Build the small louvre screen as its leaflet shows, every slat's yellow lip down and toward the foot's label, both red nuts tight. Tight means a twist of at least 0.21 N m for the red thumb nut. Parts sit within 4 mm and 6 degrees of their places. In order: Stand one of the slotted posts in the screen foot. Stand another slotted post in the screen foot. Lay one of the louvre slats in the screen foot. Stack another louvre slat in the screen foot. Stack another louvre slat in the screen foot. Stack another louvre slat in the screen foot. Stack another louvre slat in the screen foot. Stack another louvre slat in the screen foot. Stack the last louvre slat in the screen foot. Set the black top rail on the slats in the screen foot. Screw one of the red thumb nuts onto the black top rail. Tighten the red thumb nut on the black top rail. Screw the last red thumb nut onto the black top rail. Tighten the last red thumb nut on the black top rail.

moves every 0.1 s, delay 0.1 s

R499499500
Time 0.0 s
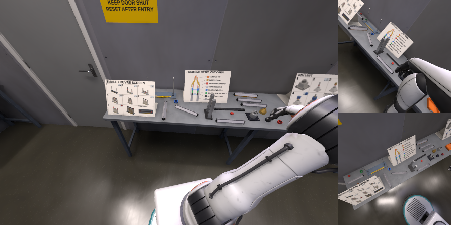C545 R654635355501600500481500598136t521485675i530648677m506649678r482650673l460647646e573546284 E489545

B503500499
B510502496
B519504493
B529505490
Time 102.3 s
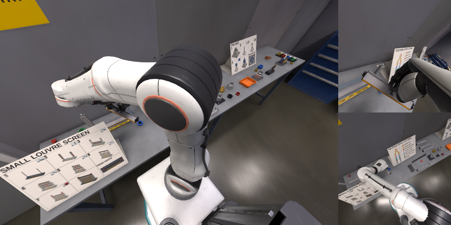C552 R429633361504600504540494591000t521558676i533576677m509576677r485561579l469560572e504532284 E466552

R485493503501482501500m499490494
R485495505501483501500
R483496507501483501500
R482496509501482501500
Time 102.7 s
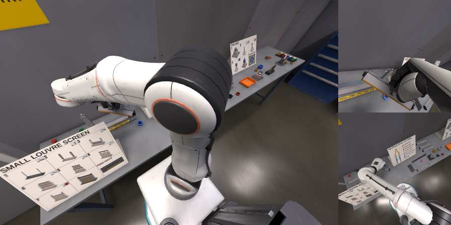C552 R423631363503600506517494598000t521558676i533576677m509576677r485561579l469560572e506532283 E466552

R482497509502482501500
R483496509502482501500
R483496509502482501500
R484496510502482501500
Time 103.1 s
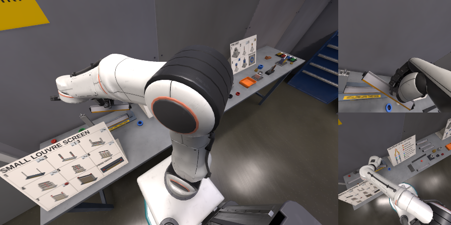C552 R414630367502600508489492599000t521558676i533576677m509576677r485561579l469560572e506532283 E466552

R483497510501482501500
R483498509501482502500
R484498509502483502500
R485501509502485501500
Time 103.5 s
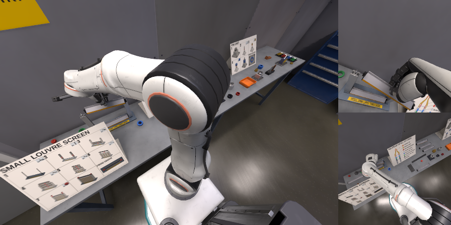C552 R404629372499599511459490591000t521558676i533576677m509576677r485561579l469560572e505532285 E466552

R487504508501488501500
R490508507500491501500
R493510506500495502500
R496508504
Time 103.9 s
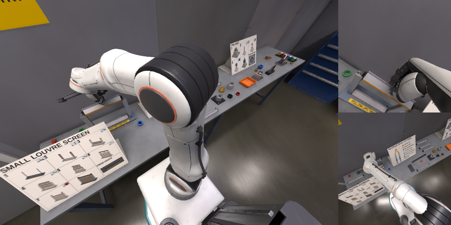C552 R399632374498599511447490584000t521558676i533576677m509576677r485561579l469560572e502533287 E466552

R499506501
hold
hold
hold
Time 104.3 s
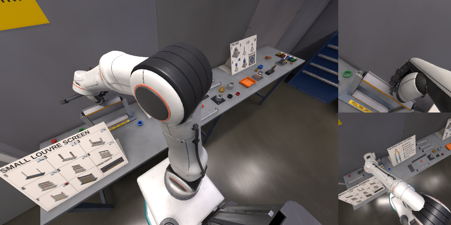C552 R398634375496599511447489584000t521558676i533576677m509576677r485561579l469560572e500533288 E466552

hold
hold
R502498501
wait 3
R501500500
R501500501
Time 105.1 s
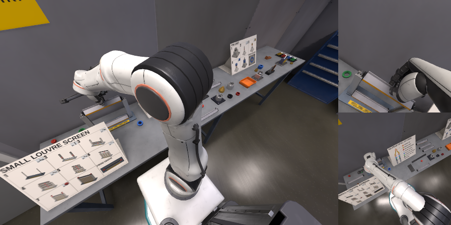C552 R398634375496599511447489584000t521558676i533576677m509576677r485561579l469560572e500533288 E466552

R500501502
R500501502
R501502501
R502502500
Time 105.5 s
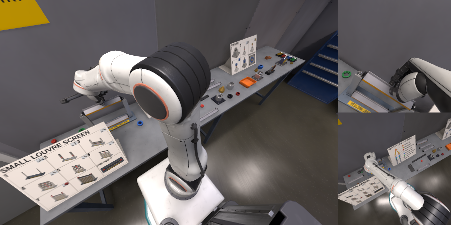C552 R398635376496599511447489584000t521558676i533576677m509576677r485561579l469560572e500533289 E466552

R502503500
R501503500
R501502500
R501501500
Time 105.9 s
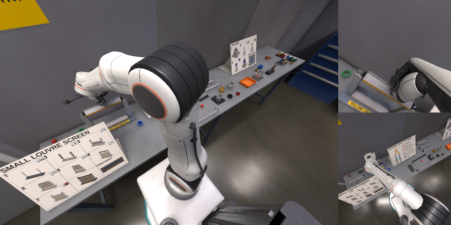C552 R398637376496599511447489584000t521558676i533576677m509576677r485561579l469560572e499533290 E466552

hold
hold
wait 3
R501499499500501501500
R501500499
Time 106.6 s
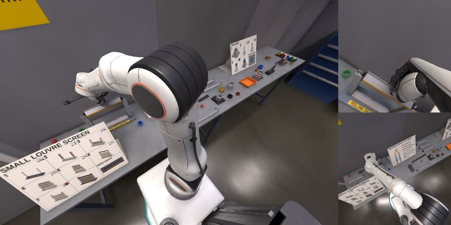C552 R398637376496599511447489584000t521558676i533576677m509576677r485561579l469560572e499534290 E466552

R501501499
R501502499
R501502499
R501502499
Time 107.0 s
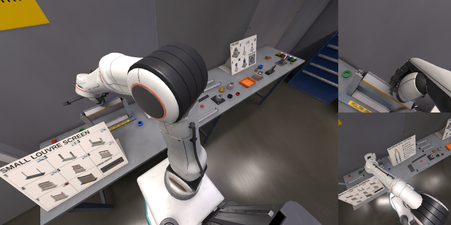C552 R398638376496599511447489584000t521558676i533576677m509576677r485561579l469560572e499534290 E466552

hold
hold
hold
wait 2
R501501500
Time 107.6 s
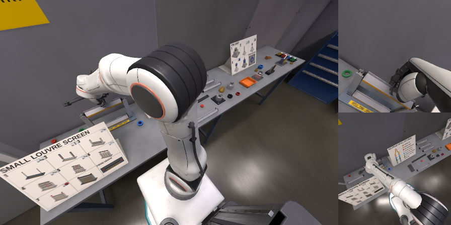C552 R398639376496599511447488584000t521558676i533576677m509576677r485561579l469560572e499534290 E466552

R501503500
R501507500500501499500
R501510500499501499500
R501514500
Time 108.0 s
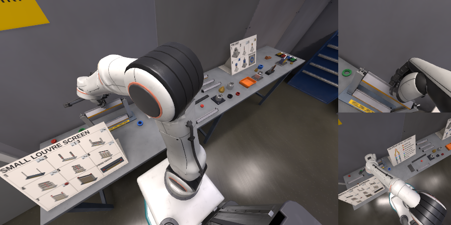C552 R398641376497599510448489585000t521558676i533575677m509576677r485561579l469560572e497534290 E466552

R502517501499500499500
R502518500
R501517500499500500500
R501518499499500500500
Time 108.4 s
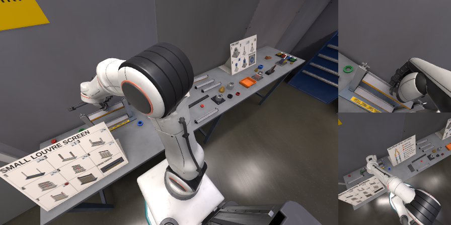C552 R398650376498600508448492585000t521558676i533575677m509576677r485561579l469560572e493535294 E466552

R501519500499500499500
R501520500
R501519501499501500500
R501519500
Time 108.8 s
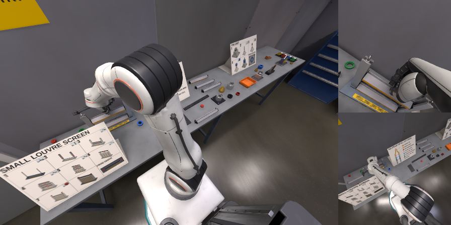C552 R398658376499600507448493585000t521558676i533575677m509576677r485561579l469560572e490537296 E466552

R501519500499500499500
R501519500
R501520501499500500500
R501519501498500500500i499494498m499491496
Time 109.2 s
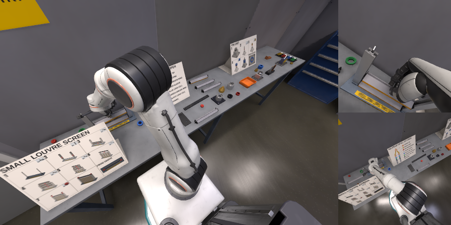C552 R398669376500600505448496585000t521557676i533575677m509576676r485561579l469560572e484540301 E466552

R501517501
R500514501
R500511500499500500500
R501509500
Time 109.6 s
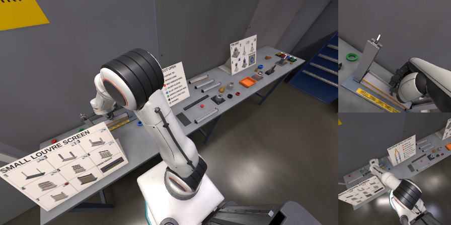C552 R397674376500600504448497585000t520556676i533574677m508575676r485561579l469560572e481542303 E466552

R501510500t503520493i498494497m500493497
R501511500
hold
hold
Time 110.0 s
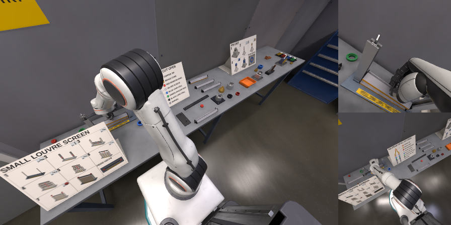C552 R397674377500600504448497585000t520556676i532574676m509575676r485561579l469560572e480542304 E466552

R501510499
R501509499
R501508499
R501506500
R500504500
R500502500
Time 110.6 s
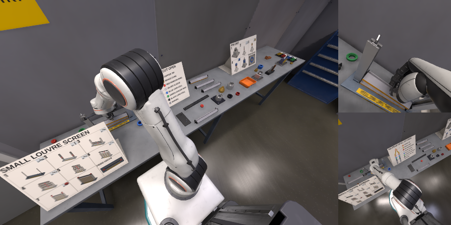C552 R397674376501600504448497585000t520556676i532574676m509575676r485561579l469560572e481542303 E466552

R499501499
R498501499
R498502499500500500500
R498503499
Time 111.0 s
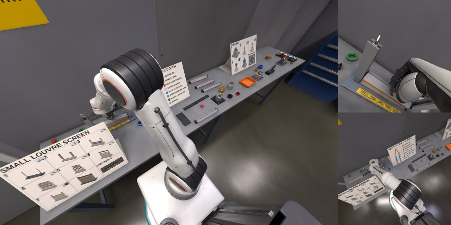C552 R397674376501600503448498586000t520556676i532574676m509576676r485561579l469560572e480542303 E466552

R498505499
R499506499
R499507499
R500507499
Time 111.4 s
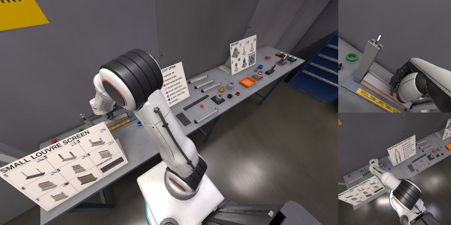C552 R397674376501600504448497586000t519556676i532574676m509575676r485561579l469560572e480542303 E466552

hold
hold
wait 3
R500506499500500499500
R500504500
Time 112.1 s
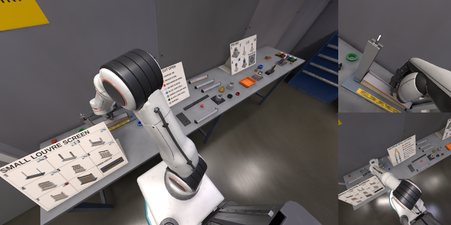C552 R397674376501600504448497586000t519556676i532574676m509576676r485561579l469560572e480542303 E466552

R500503500
R500502499
R500500499500500499500
R499499500
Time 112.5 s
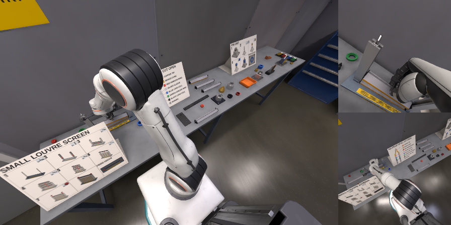C552 R397674376502600504448497586000t519557676i532574677m509576677r485561579l469560572e480542303 E466552

R498497499501500498500
R497496498501500498500
R496496498501500498500
R496496498
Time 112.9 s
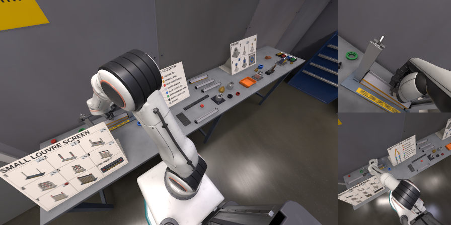C552 R397673376505600505449498586000t519557676i532574677m509576677r485561579l469560572e480542302 E466552

R497498498
R498500499
R498502499500500500500
R498503499
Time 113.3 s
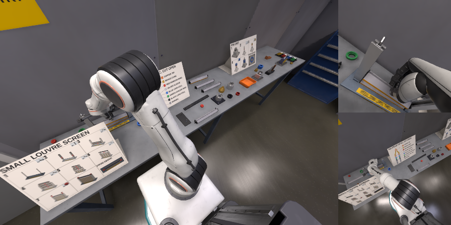C552 R397674376506600506449498586000t519556676i532574676m509575676r485561579l469560572e479543302 E466552

R498504498
R498504498
R498506499
R498507499
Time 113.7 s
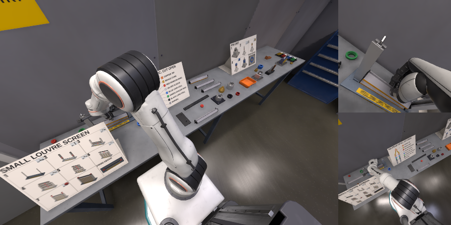C552 R396674376506600506449498586000t518556676i532574676m509575676r485561579l469560572e478543303 E466552

R498508499
R498508499499499499500
hold
R499508499
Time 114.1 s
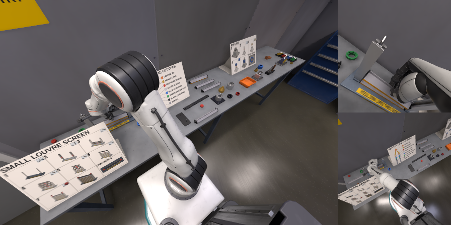C552 R396674376507600506449498586000t518556676i532573676m509575676r485561579l469560572e478543303 E466552

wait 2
R500508500499500500500
R501507500499500501500
R502505501498500502500
R503504501498499503500
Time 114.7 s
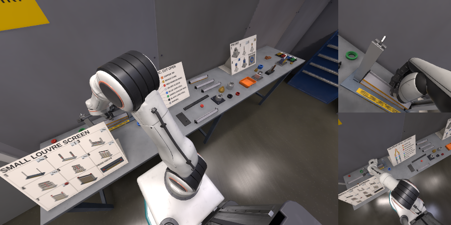C552 R396674376505600506449498586000t518556676i532573676m509575676r485561579l469560572e478543303 E466552

R503503501498499504500
R503503502498500504500
R503503501497500504500
R503503501497500503500
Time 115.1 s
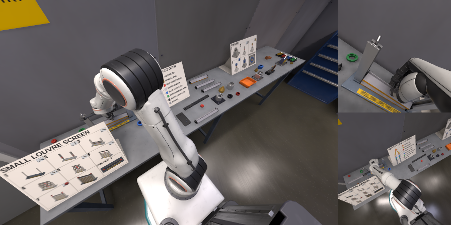C552 R397674376499600502448497586000t518556676i532574676m509575676r485561579l469560572e481542304 E466552

R502501501499500502500
R502499500501500500500
R502495500502500499500
R501492500503500499500
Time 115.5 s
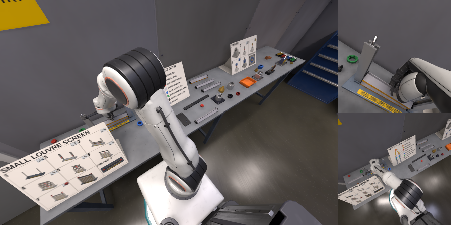C552 R398674376497600502448497586000t519556676i532574677m509575676r485561579l469560572e482541303 E466552

R501489499503500499500
R500488499t503519494
R500489499502500500500
R500491498503500500500
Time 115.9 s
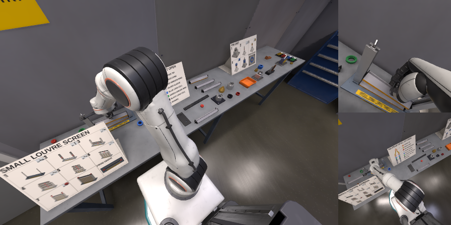C552 R398670376499600505448495585000t519557676i532574677m509576677r485561579l469560572e483540301 E466552

R500492499
R501495500
R501497500
hold
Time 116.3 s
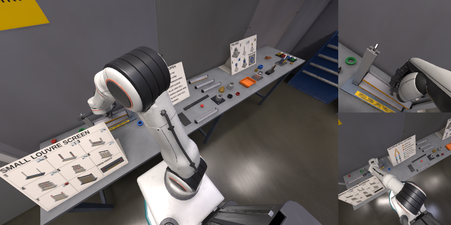C552 R398668376499600508448493585000t519557676i532575677m509576677r485561579l469560572e485539300 E466552

hold
hold
R501498500501500500500
R500498499501500499500
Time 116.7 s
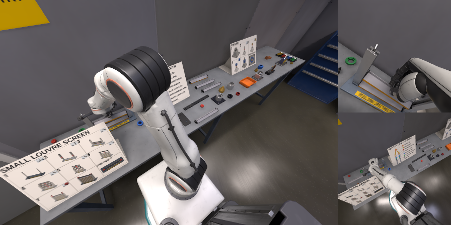C552 R398667376499600508448493585000t519557676i532575677m509576677r485561579l469560572e485539299 E466552

R500499499501500498500
R500499499502500498500
R499500498502500498500
R499500498502500498500
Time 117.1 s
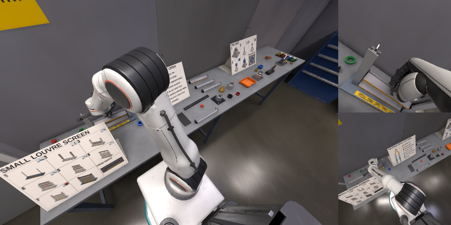C552 R397667375502599510448492585000t519557676i532575677m509576677r485561579l469560572e484540299 E466552

R500500499502500498500
R500500499
R500500499t502518493
hold
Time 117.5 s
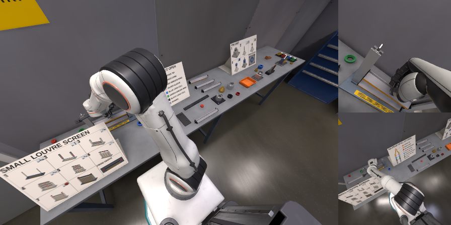C552 R397667375504599512448492585000t519557676i532575677m509576677r485561579l469560572e483540299 E466552

hold
Rt501509497i500496499m500496498
Rt500500501i500499500m500499500
Rt500499500i500501500m500501500
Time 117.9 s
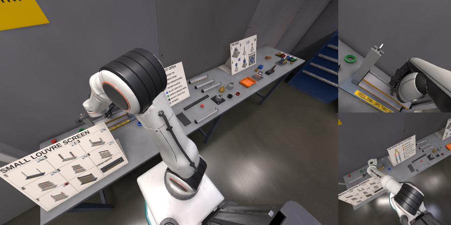C552 R397667375504599512448492585000t518556677i533575677m509576677r485561579l469560572e483540299 E466552

Rt500499500i499502500m500502500
Rt500499499i500503500m500503500
Rt500498500i500503500m500503500
Rt501493500i501507500m500506500r500497504l501497503
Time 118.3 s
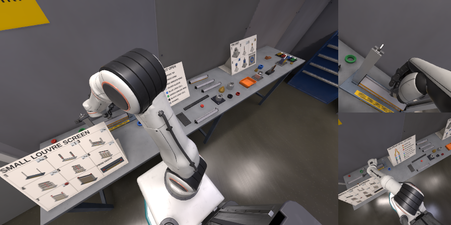C552 R397667375504599512448492585003t518554676i533578677m509579677r485561579l469560572e483540299 E466552

Rt502494500r501496505l500498504
Rt502496500i501504501m500504501r500498508l501497508
Rt502499500i500502501r500499506l501499505
hold
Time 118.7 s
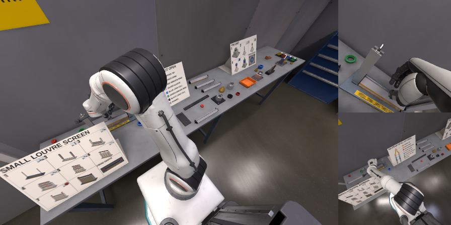C552 R397667375504599512448492585015t520548676i534584678m509584678r486558587l469556579e483540299 E466552

Rr500500503l500500502
Rr500500503l500500502
Rr500500503l500500502
Rr500500503l501500502
hold
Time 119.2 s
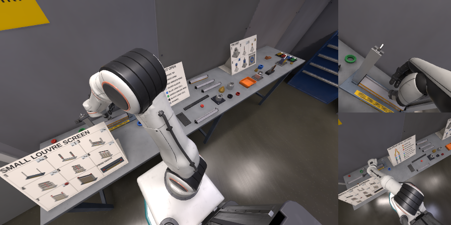C552 R397668375504599512448492585015t521548676i533584678m509585678r486557592l469556583e483540299 E466552

Rl501499502
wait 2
R502498498499502500500t500494500i501506500m500506500
R504496496499504500500
R506492493499506500500i500505500m500505500
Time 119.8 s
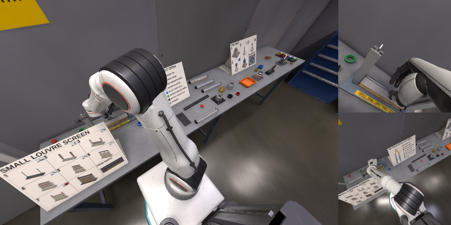C552 R397667375504599511450492586022t521545676i534588678m509588678r486557594l470555585e483540299 E466552

R509490491498509500500
R512488490497513501500
R514487488496516501500
R517487486495517500500
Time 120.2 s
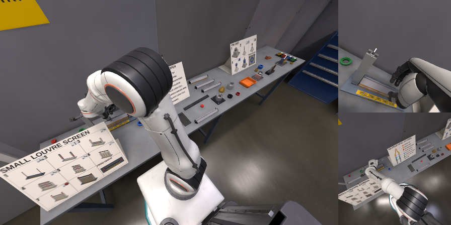C552 R402662370504600506468495595027t521542676i533591678m509591678r486557594l470555585e486538295 E466552

R520487486496518500500
R523489488497518500500
R526491491498518500500
R529492494499518500500
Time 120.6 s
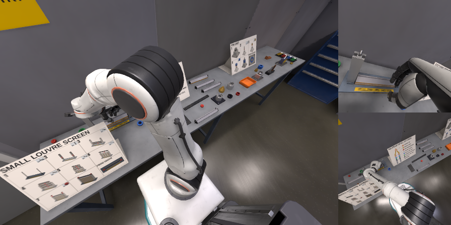C552 R412657364503600501495499600027t521542676i533591678m509591678r486557594l470555585e492535291 E466552

R530493494500519500500
R531493493500519500500
R532494492500518500500
R531494493500519500500
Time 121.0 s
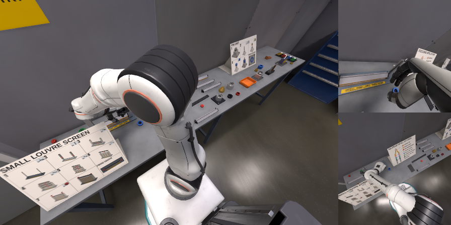C552 R425655361502600501524499597027t521542676i533591678m509591678r486557594l470555585e497534287 E466552

R531495494499519500500
R531496497499518500500
R534496500500518499500
R536498503500519499500
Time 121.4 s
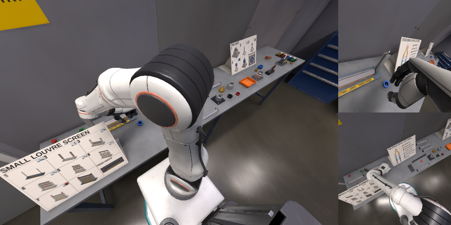C552 R439653359500600500549500587027t521542676i533591678m509591678r486557594l470555585e502533286 E466552

R538500506499519499500
R539501508499518499500
R540501510500519499500
R540501509500519499500
